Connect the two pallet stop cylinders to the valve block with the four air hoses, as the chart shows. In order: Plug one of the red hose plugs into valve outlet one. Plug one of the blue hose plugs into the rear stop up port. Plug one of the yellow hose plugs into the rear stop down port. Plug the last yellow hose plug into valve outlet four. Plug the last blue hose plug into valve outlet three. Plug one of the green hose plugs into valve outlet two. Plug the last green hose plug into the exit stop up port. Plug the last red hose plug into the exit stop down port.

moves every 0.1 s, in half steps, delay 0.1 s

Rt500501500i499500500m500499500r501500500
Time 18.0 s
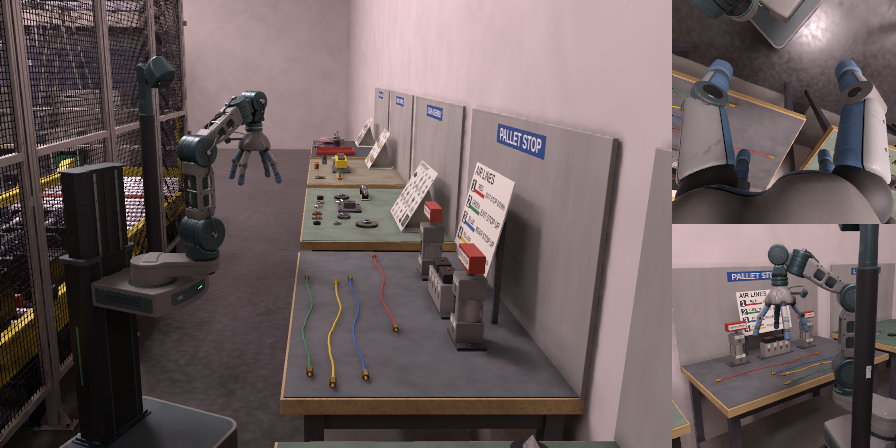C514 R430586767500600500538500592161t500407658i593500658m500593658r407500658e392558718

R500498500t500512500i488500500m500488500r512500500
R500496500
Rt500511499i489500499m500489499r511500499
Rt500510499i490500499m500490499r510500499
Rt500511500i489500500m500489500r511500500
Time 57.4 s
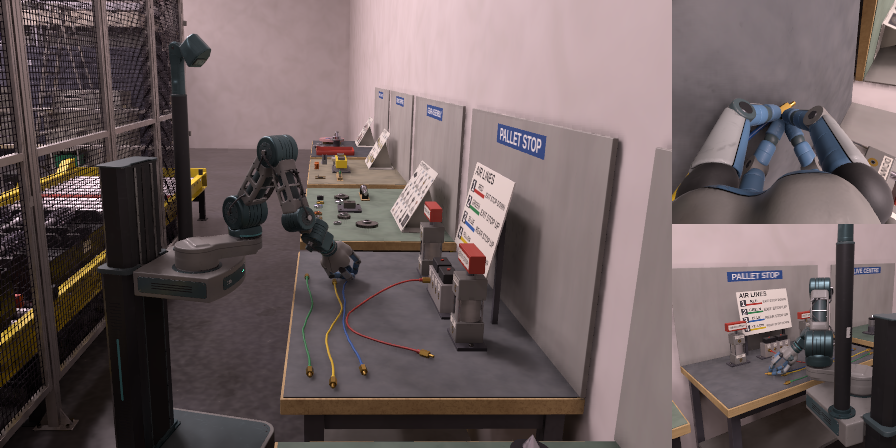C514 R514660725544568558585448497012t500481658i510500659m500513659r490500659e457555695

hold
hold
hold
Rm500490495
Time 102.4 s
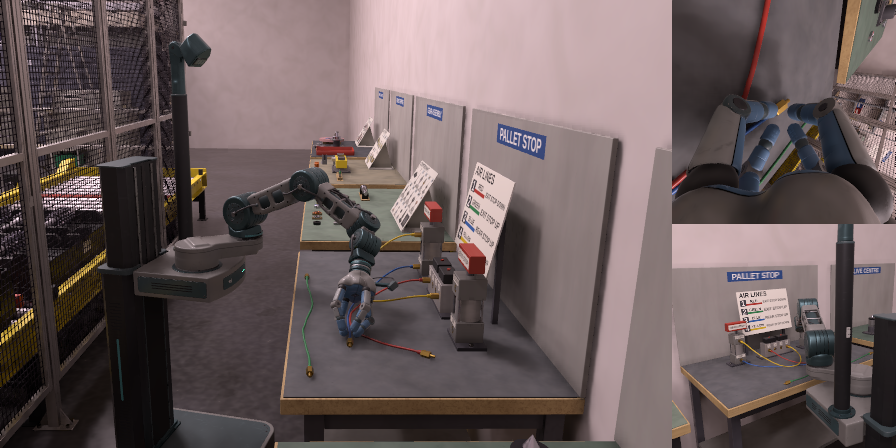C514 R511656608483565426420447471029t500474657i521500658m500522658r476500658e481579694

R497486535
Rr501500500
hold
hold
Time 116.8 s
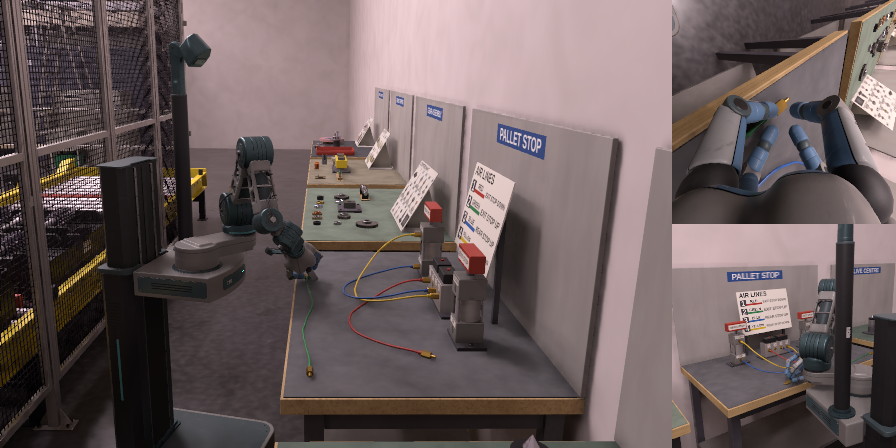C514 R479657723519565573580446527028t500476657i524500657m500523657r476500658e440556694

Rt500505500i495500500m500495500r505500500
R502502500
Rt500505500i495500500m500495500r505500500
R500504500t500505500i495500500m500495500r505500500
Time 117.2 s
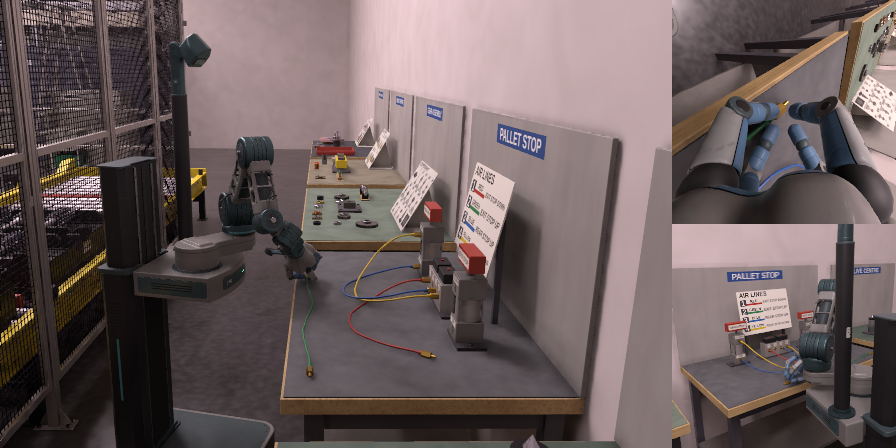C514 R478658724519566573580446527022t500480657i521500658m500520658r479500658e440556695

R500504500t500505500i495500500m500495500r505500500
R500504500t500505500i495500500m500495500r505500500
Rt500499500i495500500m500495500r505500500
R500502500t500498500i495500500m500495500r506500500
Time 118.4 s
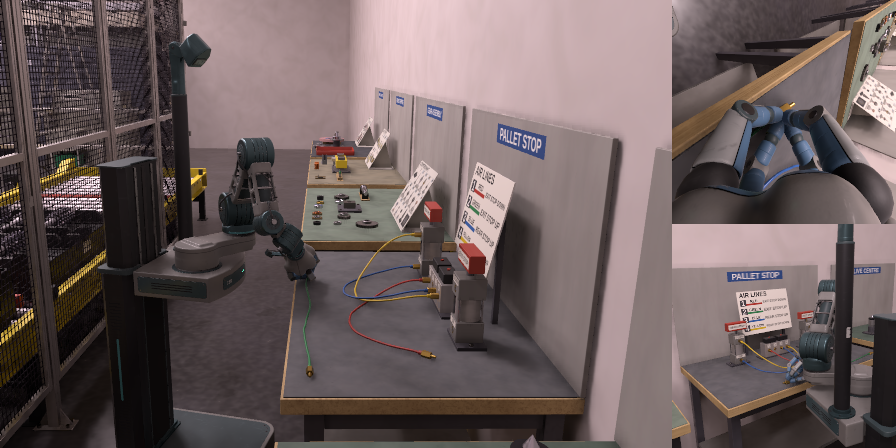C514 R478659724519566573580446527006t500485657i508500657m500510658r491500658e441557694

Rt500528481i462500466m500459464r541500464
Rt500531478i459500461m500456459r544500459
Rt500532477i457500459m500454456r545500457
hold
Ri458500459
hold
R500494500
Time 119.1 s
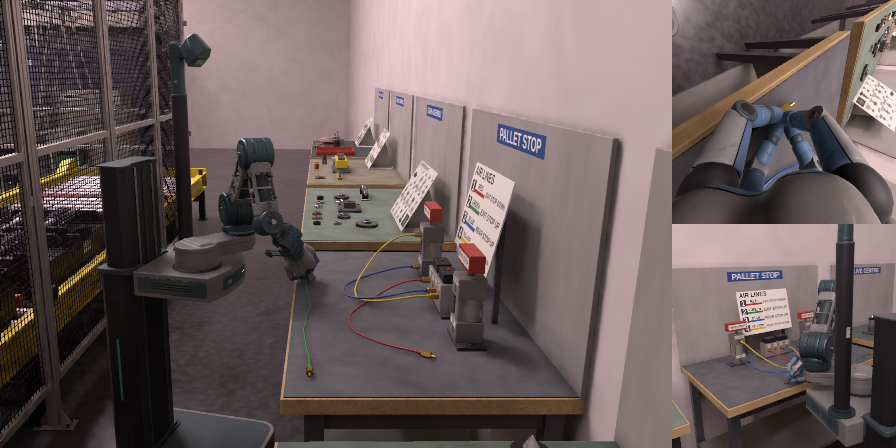C514 R478659724519565573580446527006t500485657i507500657m500509658r491500658e441557694

R502478500
R509458496500506502500t500530479i460500463m500456460r543500460
R522442487498516502500t500526484i466500471m500462469r537500469
R535434479498526502500t500520488i472500479m500469477r531500477
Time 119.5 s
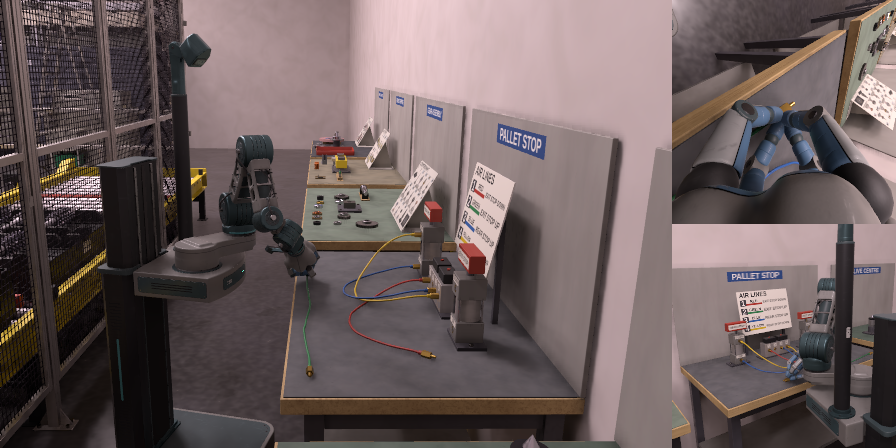C514 R479655723520566573581447526006t500485657i507500657m500509658r491500658e439554696

R544434475498532502500t500519489i474500481m500470479r529500479
R549436472498536502500t500522486i470500476m500466474r533500474
R551440469498538502500t500525484i466500472m500462469r537500470
R553446467498538502500t500528481i462500466m500458464r541500464
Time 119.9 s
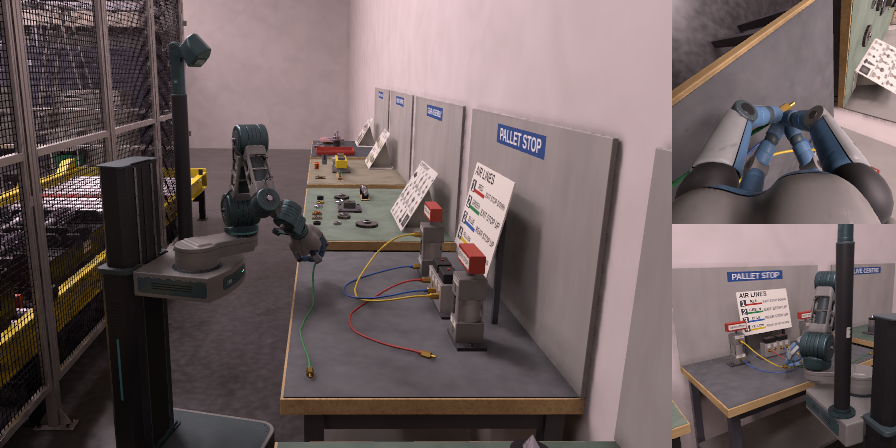C514 R488641718534568565586449509006t500485657i507500657m500510658r491500658e435547704

R555454467500536502500t500531479i459500462m500455459r544500460
R558464466498536502500t500532477i458500459m500454456r545500457
R560474464498538502500
R562482461498538502500
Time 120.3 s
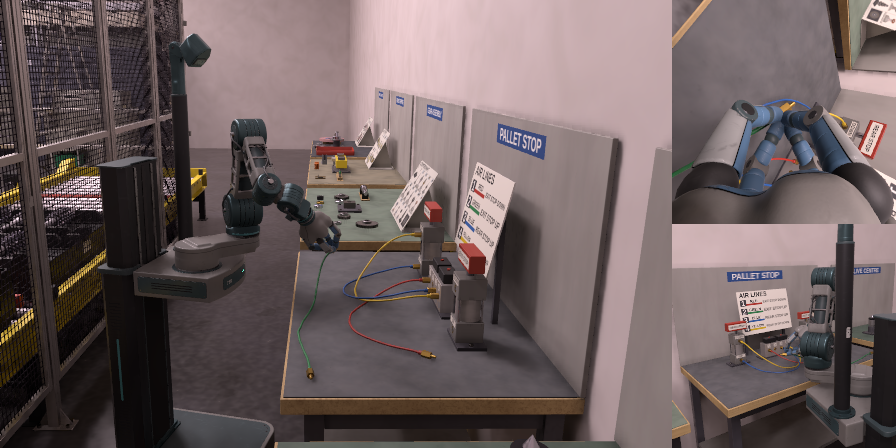C514 R500631710548570553586452486006t500485657i507500656m500510658r491500658e434544710

R565492458498538500500
R569502458496538501500
R571508457496538503500
R573512455496538503500
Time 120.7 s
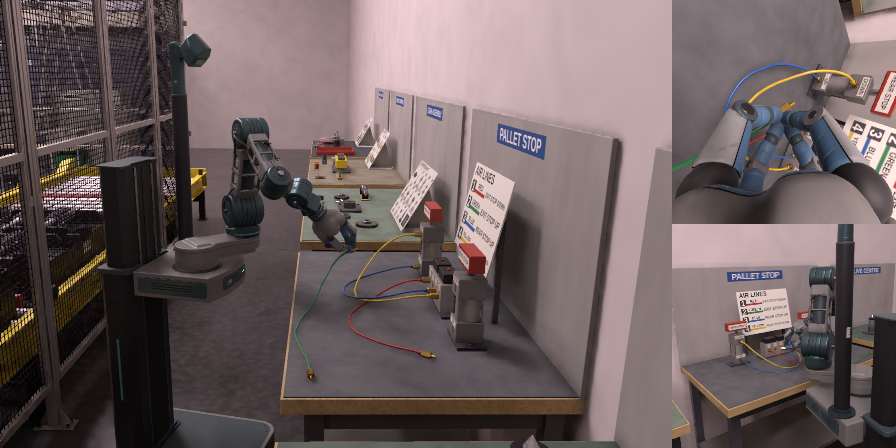C514 R514629702559572538580453464006t500485657i506500656m500510658r491500658e435543712

R572516453496538503500
R571518455496538503500
R571518455496538503500
R573518455495538503500
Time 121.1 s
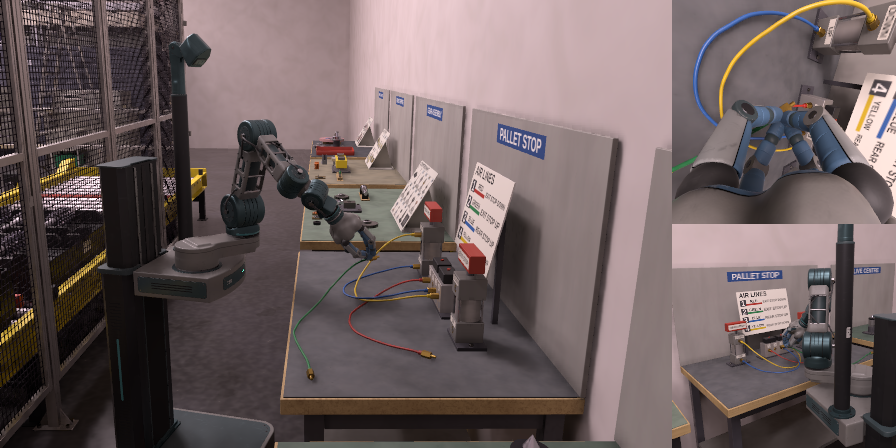C514 R529632692564574520569455444006t500485657i506500656m500510658r491500658e441545711

R575522457495538503500e544524504
R572528463496536503500
R568534472496532503500
R561540478496526503500
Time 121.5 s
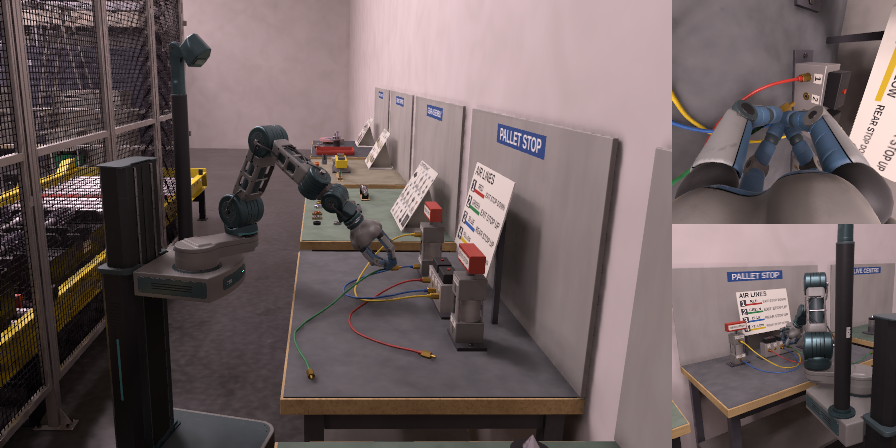C514 R545637682565576501553455428006t500485657i506500656m500510658r491500658e450549710

R553544487496522501500
R540540494496516501500
R531532500496512501500
R518522498
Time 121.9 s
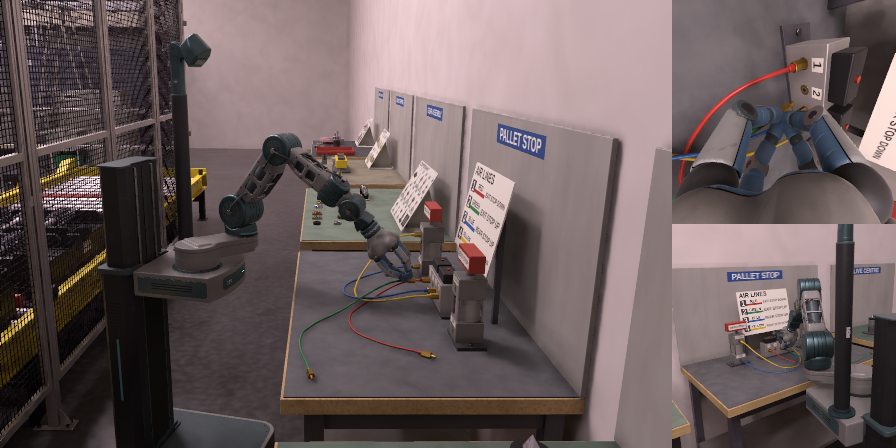C514 R556645679563577490542455421006t500485657i506500656m500510658r491500658e460555710

R506512501
Rt500530479i460500463m500456460r543500460
Rt500526484i466500472m500462469r537500469
R500500500t500520488i473500480m500469477r530500478
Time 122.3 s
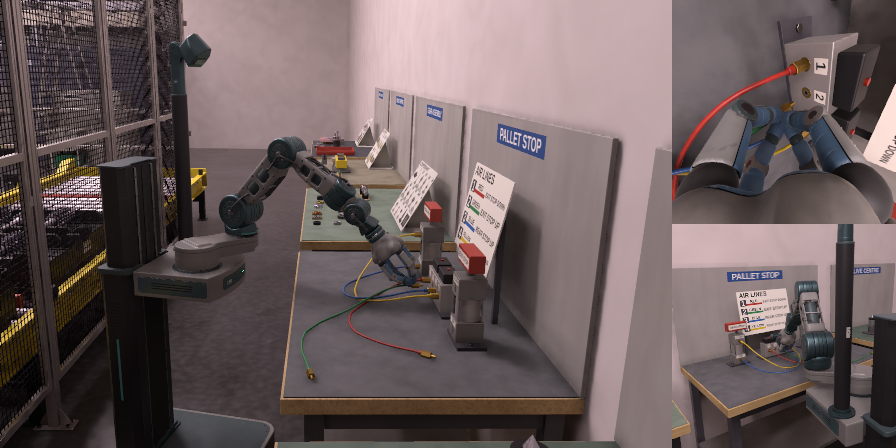C514 R559648679563577487540454421006t500485657i506500656m500510658r491500658e463557710

R502500500500502500500t500516492i479500486m500475484r524500484
R511502504502504498500m500475483
R518504509501508496500m500474483
R522504510500508498500
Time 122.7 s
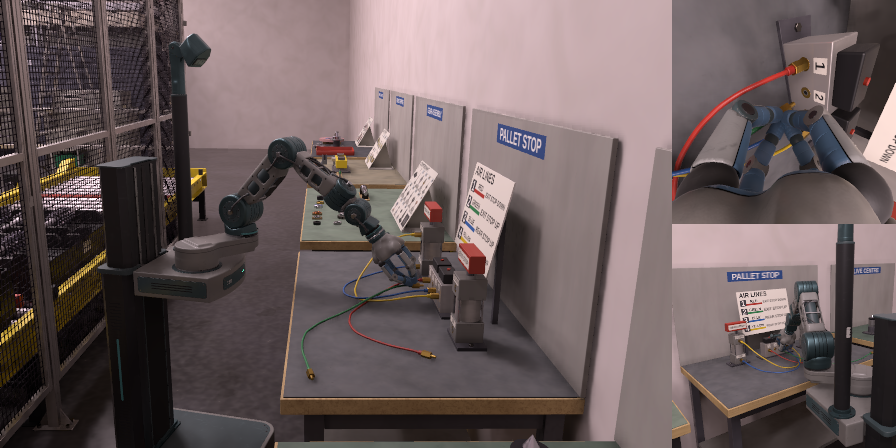C514 R560648679563576487538454420007t500485657i507500657m500510659r491500658e464558710

R524502507500506498500
R523500502
R518500498
R514500499
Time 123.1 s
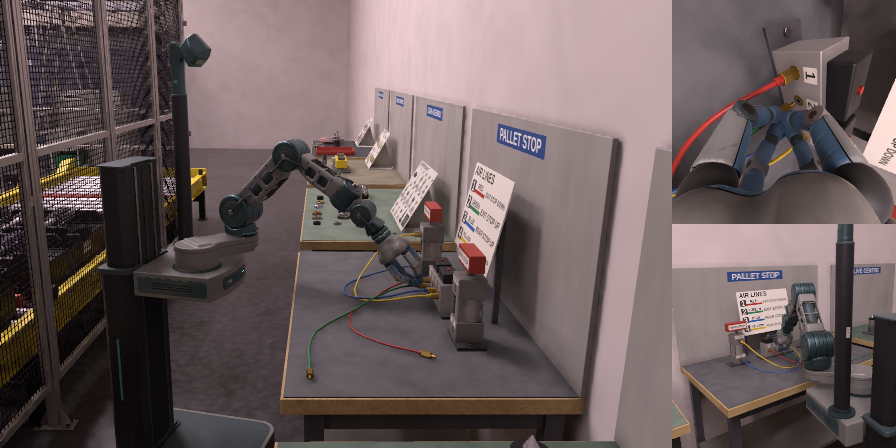C514 R565649680564575484534454418007t500485657i507500657m500510659r491500658e467560712

R513500502
R513500502
R516498501t500519489i474500481m500469479r529500479
R516498501t500522486i469500476m500465474r534500474
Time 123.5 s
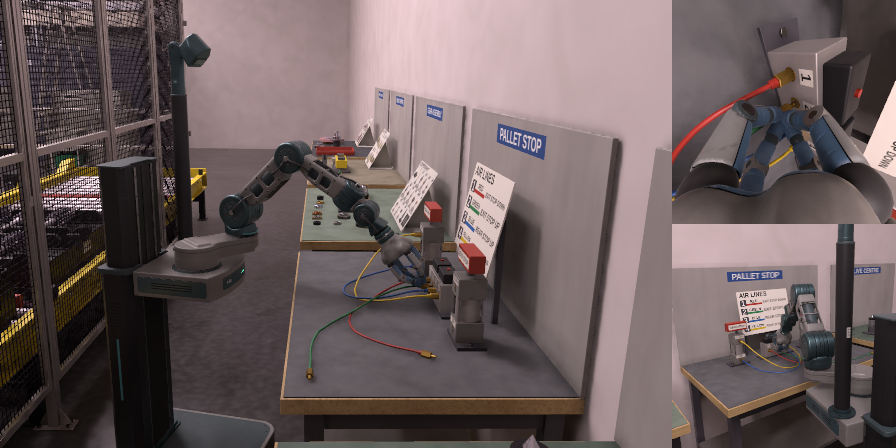C514 R566649680563576484534454418007t500485657i507500657m500510659r491500658e468561711

Rt500521488i472500479m500468477r531500477
Rt500519489i474500481m500470479r529500479
Rt500520488i473500480m500469477r530500478
Rt500521488i472500479m500468476r531500477
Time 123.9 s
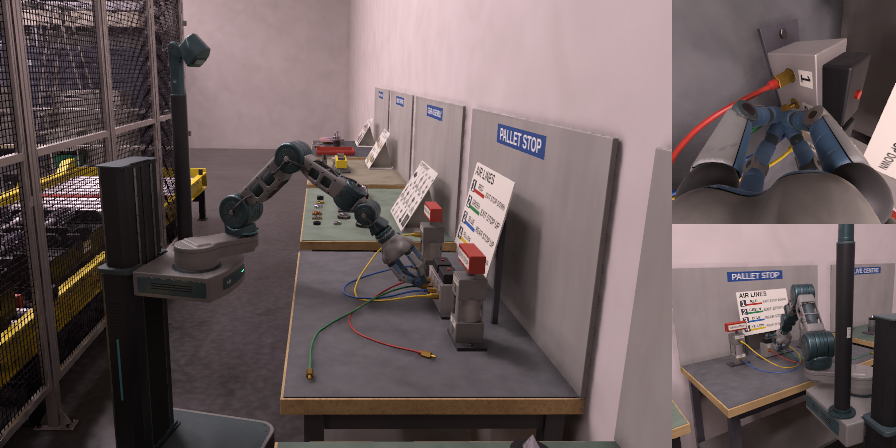C514 R566649680563576484535454418006t500485657i507500657m500510658r491500658e469561711

Rt500521487i471500478m500467475r532500476
R508498498t500522487i470500477m500466475r533500475
R496500499t500523486i469500476m500465473r534500474
R484500499i468500475m500464472r535500473
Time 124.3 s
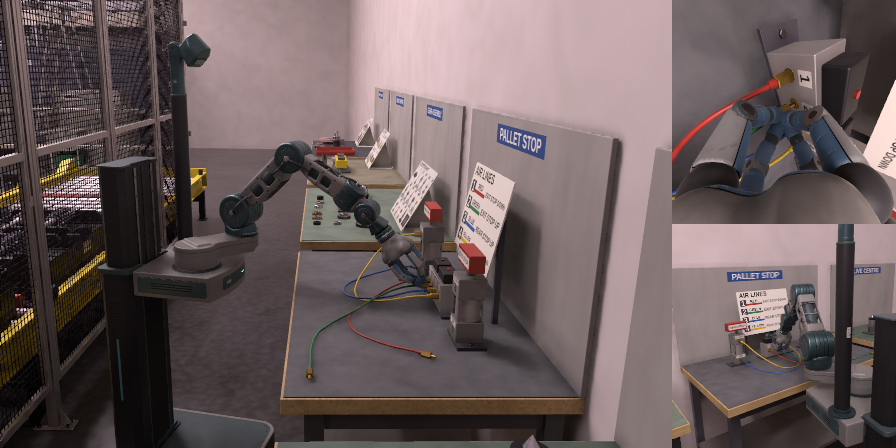C514 R566649680563576484535454418006t500485657i507500657m500510658r491500658e468561711

R471502498t500524485i467500474m500463471r536500472
R469498498t500523486i469500475m500464473r535500473
R473500499t500518490i476500483m500472481r527500481
R484500499t500516491i479500485m500474483r524500483
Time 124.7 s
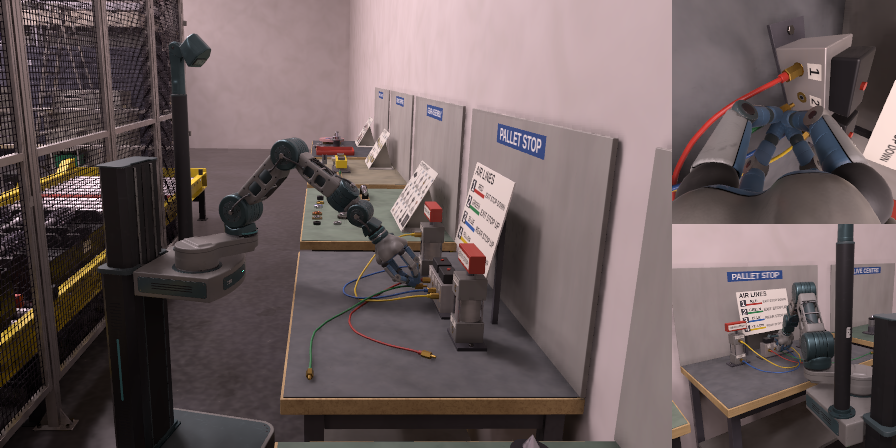C514 R561649680564575484534453418006t500485657i507500656m500510658r491500658e465559712

hold
hold
R506500501500496498500
R515498501499492496500
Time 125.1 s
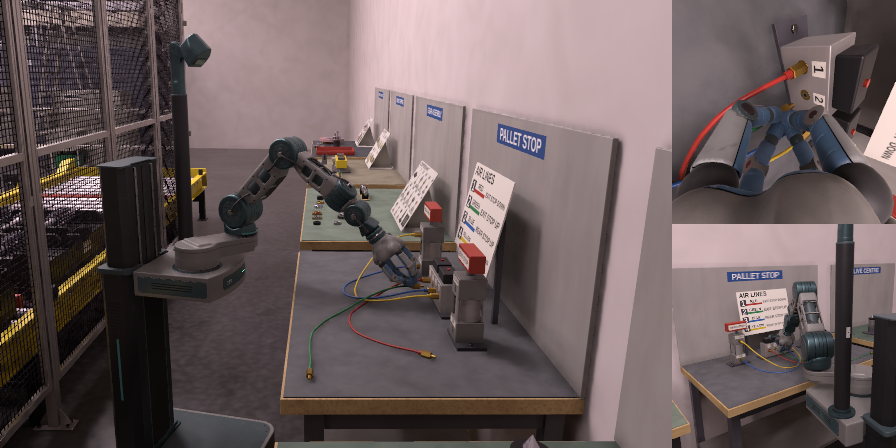C514 R560649680564575484534453418007t500485657i507500657m500510658r491500658e464558712

R518498498499490496500
R520498498500492498500
R518500500500494498500
R519500502
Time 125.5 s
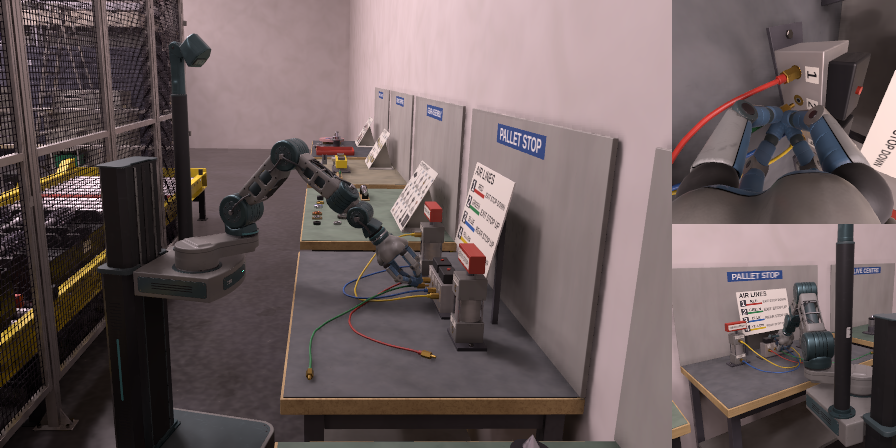C514 R564649680567574488538452421007t500485657i507500657m500510658r491500658e465559710

R516498501
R512500500
R512500500
R513498502
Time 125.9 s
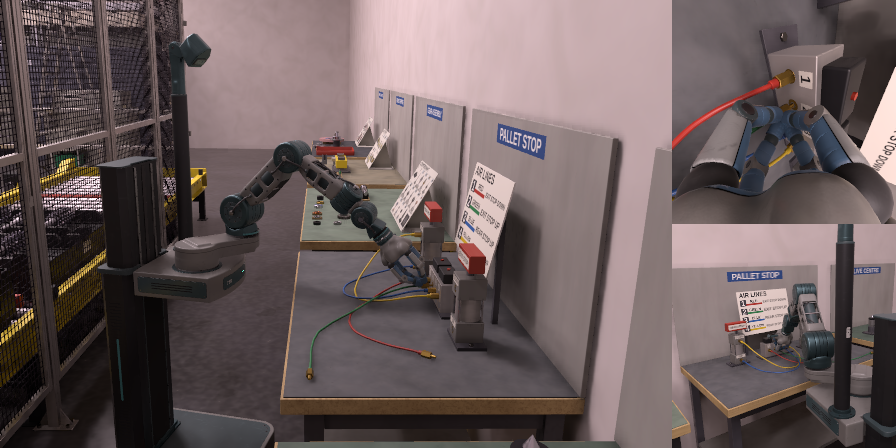C514 R567649680567573488539452421007t500485657i507500657m500510658r491500658e468560709

Rt500519489i474500481m500470478r529500479
R508498500t500522487i470500477m500465474r534500475
Rt500525484i466500472m500462469r537500470
Rt500528481i463500467m500458464r541500465
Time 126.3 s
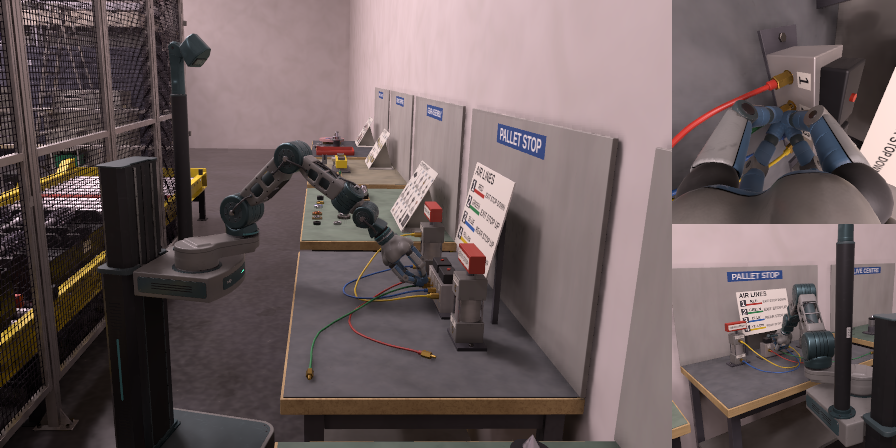C514 R568649680567574488539452421006t500485657i507500656m500510658r491500658e468561709

Rt500531479i460500463m500455459r544500460
Rt500532477i458500460m500454456r545500457
R510500500
R516500501i459500461
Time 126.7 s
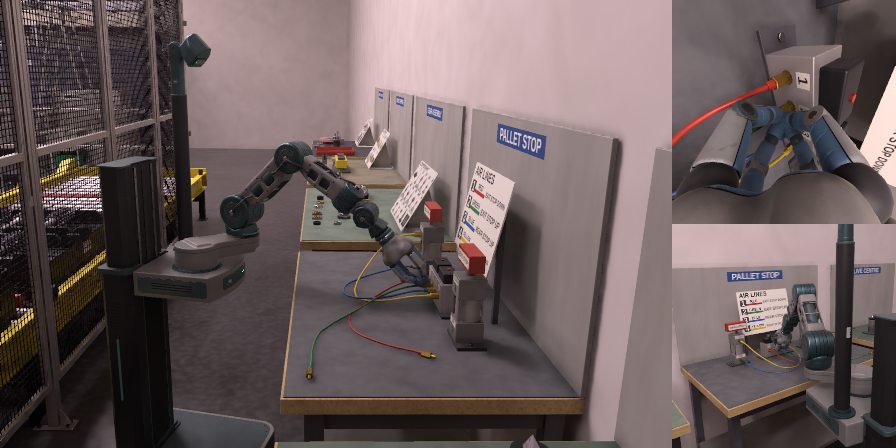C514 R568649680567574488539452421006t500485657i506500656m500510658r491500658e468561709

R523498502
R527498503
R529498502
R529500502
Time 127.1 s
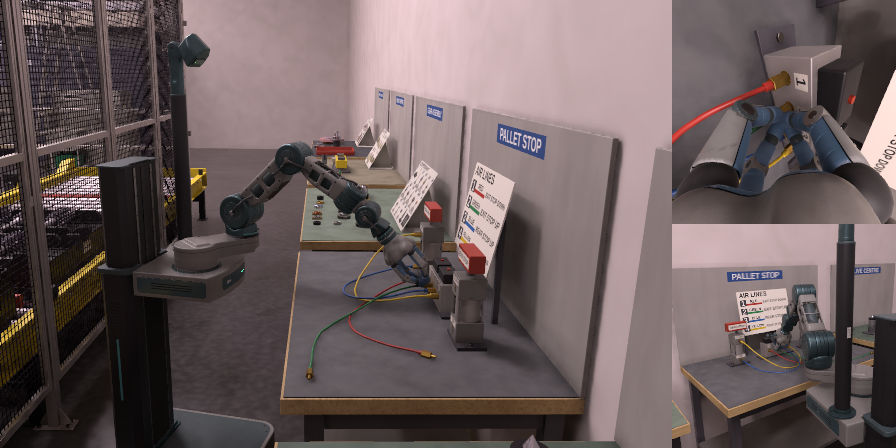C514 R569648680566574488539453421006t500485657i506500656m500510658r491500658e470561709

hold
hold
R519500502
R511500502e499508504
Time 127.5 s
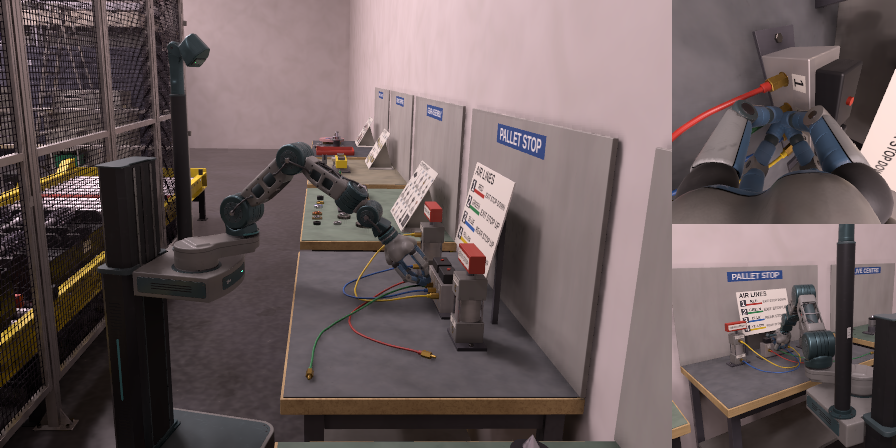C514 R570649680565575488540453421006t500485657i506500656m500510658r491500658e470562709

R502500502
R494502501
R494502501
R494502501t500529480i462500466m500457462r542500463
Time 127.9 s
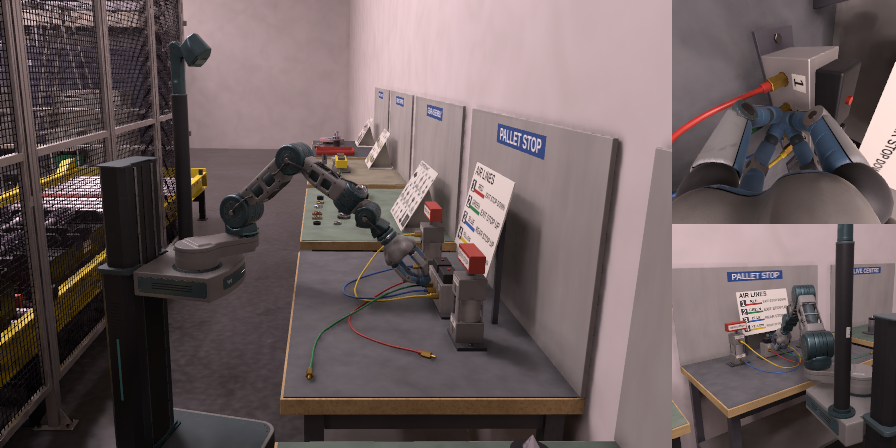C514 R569649680567573488539452421006t500485657i506500656m500510658r491500658e469562709

Rt500532477i460500461m500454457r545500458
Ri459500461r545500457
R494500499
R496500499t500531478i461500463m500455459r544500460
R500500500t500520487i475500479m500469475r530500476
R502500500t500503497i501500496m500496493r503500494
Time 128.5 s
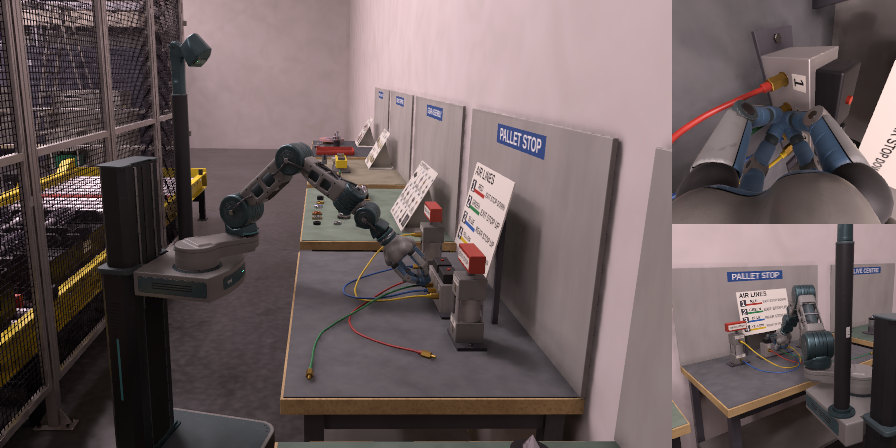C514 R569649680567573488538452421006t500485657i506500656m500510658r491500658e469562709

R500498500t500492500i517500501m500512499r487500499
R496494501t500491501i517500502m500513500r484500500
R487482498t500491502i514500503r485500502
R476470493500504500500t500496501r493500502
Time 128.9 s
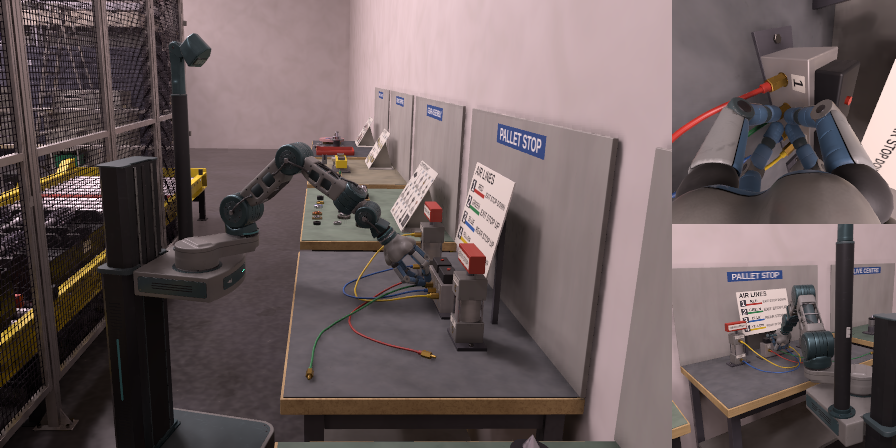C514 R569648681567573488539452421019t500479656i517500656m500518657r483500656e469562709

R461460477500512500500t500500501
R450454463500518500500t500501500r501500500
R441448449500522500500
R435448440498526500500
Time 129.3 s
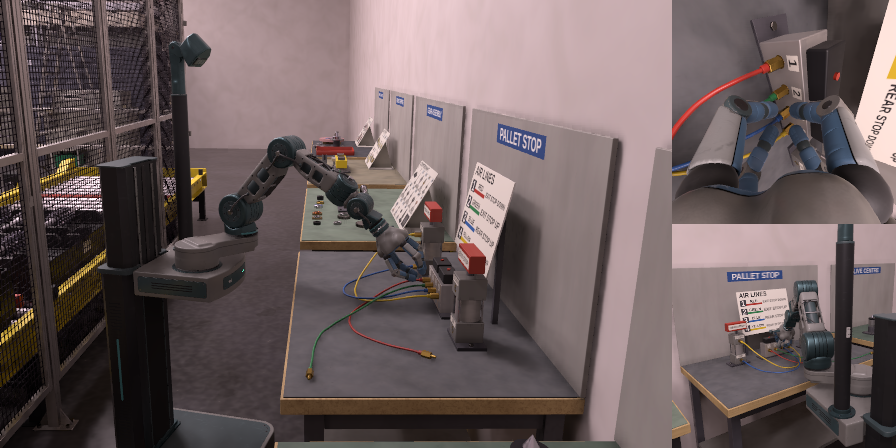C514 R562640676566573483532452419028t500476658i523500657m500524658r476500658e462556711

R432454434498530498500
R433466432498534498500
R434478423498536500500
R437488419498538500500
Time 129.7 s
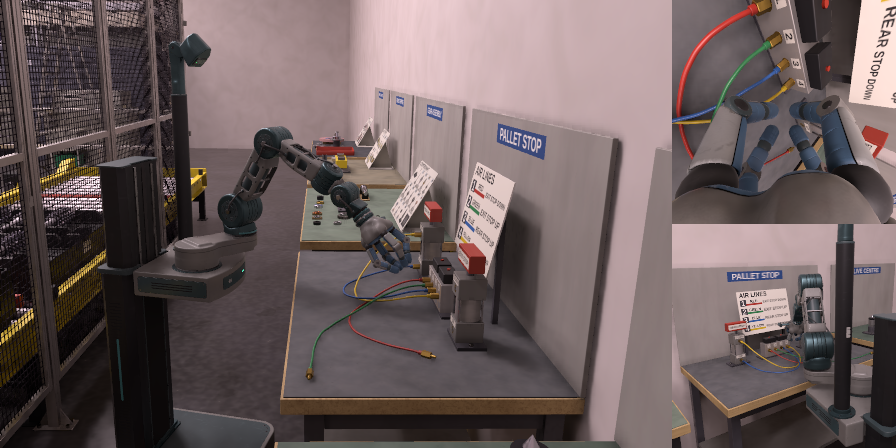C514 R548631663562572469514450414028t500477657i523500657m500524658r476500657e452550714

R438496416498538500500
R440502416496538501500
R443506418496538501500
R445508417498538498500
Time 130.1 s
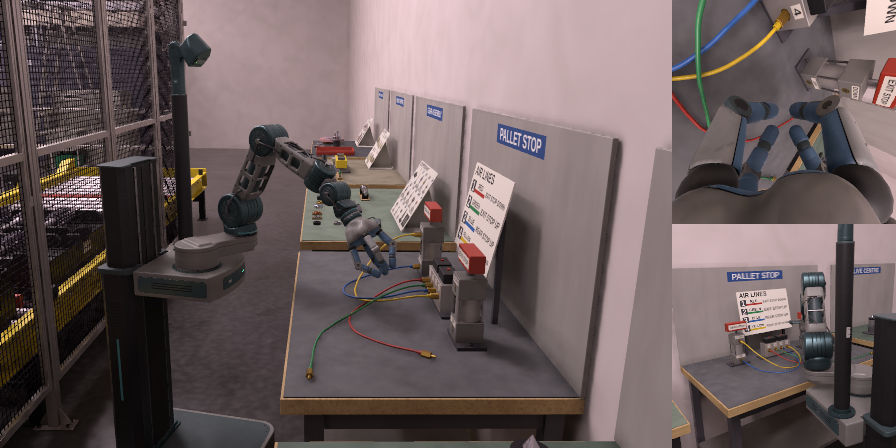C514 R534629645551571452491449414028t500477657i523500657m500524658r476500657e449548713

R445506417498538498500
R442506416496538499500e511516482
R443506420496538499500
R443506420496538499500
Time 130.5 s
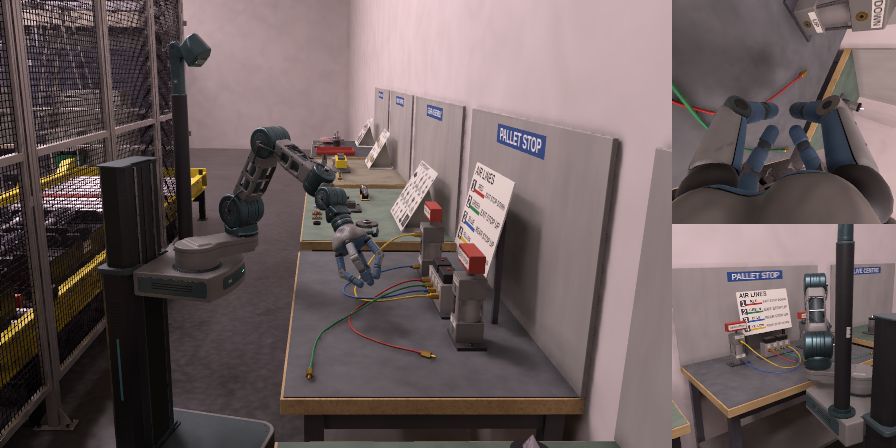C514 R521631627537570439467448421028t500477657i523500657m500524658r476500657e451550709

R444506415498538500500
R445508417498538500500
R445506419496538499500
R445506419496538499500
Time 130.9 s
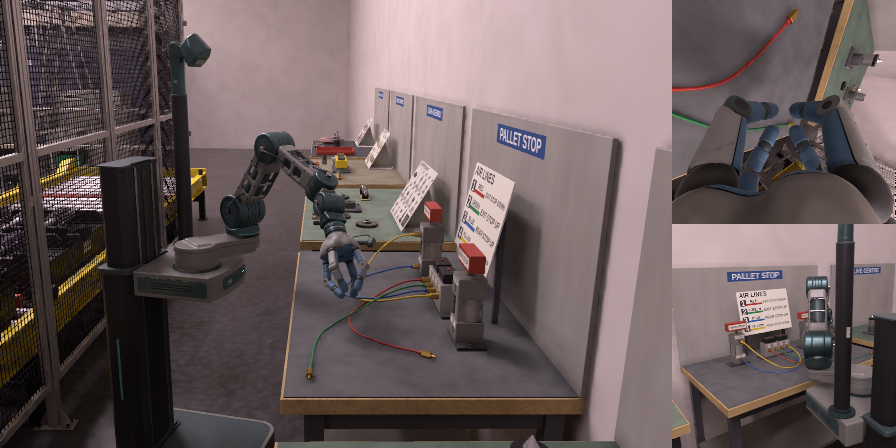C514 R509632609519569430447447434028t500477657i523500657m500524658r476500657e455553701

R445508417498538498500
R445512417498538498500
R447518419498536498500
R454530423496534499500
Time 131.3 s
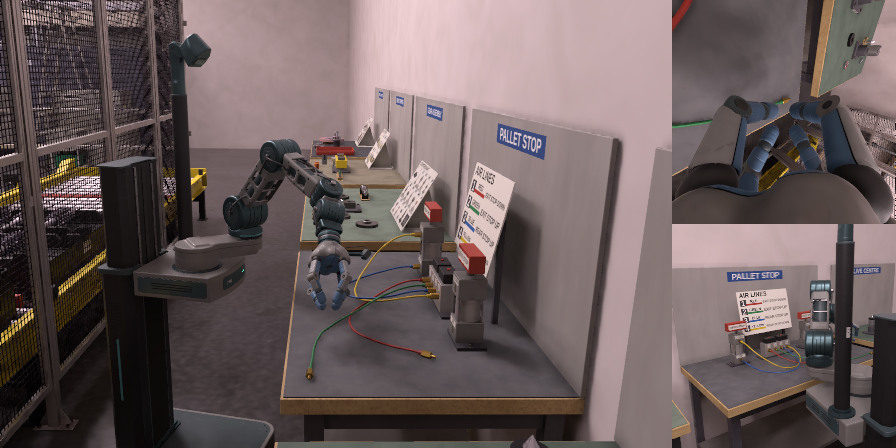C514 R496634592499567426430447452028t500477657i523500657m500524658r476500657e460558690

R464546430496532501500
R474558440498530500500
R484566452498524498500
R491564465498518498500
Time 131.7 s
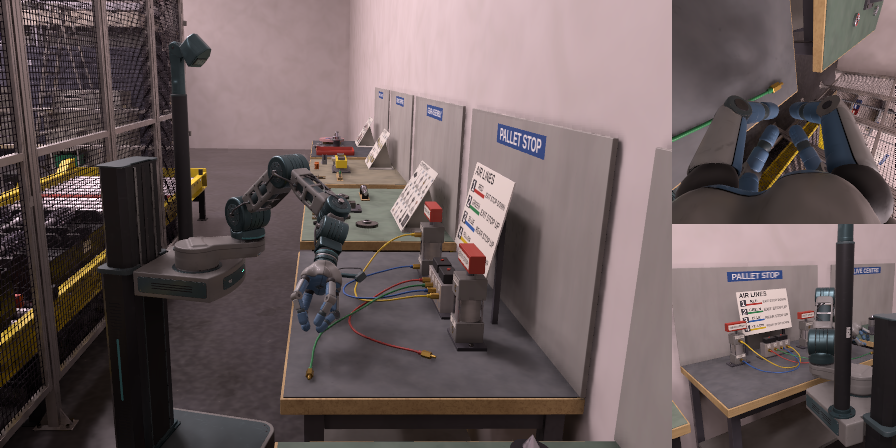C514 R488643577482566427421446471028t500477657i523500657m500524658r476500657e468568676

R498550478498510500500
R500534488498506500500
hold
R500504500
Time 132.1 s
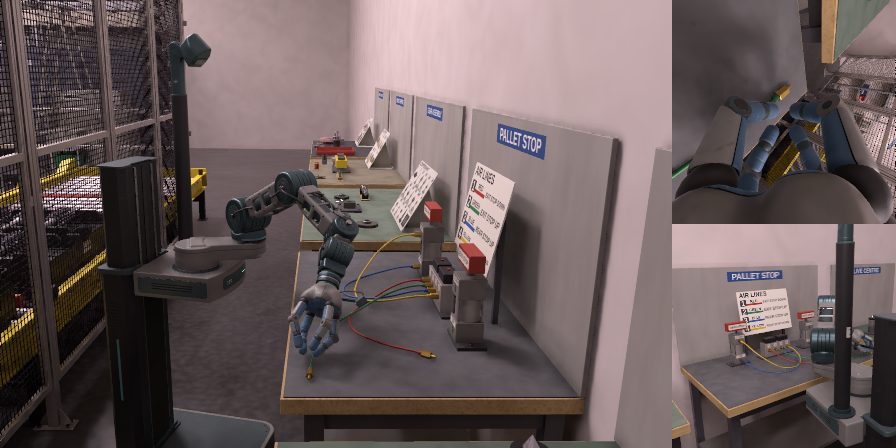C514 R486654571475565429418446480028t500477657i523500657m500524658r476500657e473577669

hold
hold
R501506485500498500500
R503510473500496500500
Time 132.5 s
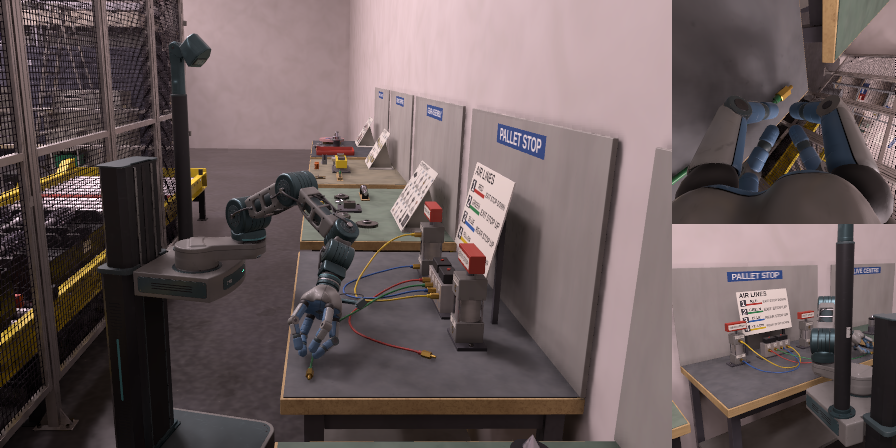C514 R486654571475565429418446480028t500477657i523500657m500524658r476500657e473578669

R503516465500496500500e500522478
R504514467500496498500
R503512475
R500508482
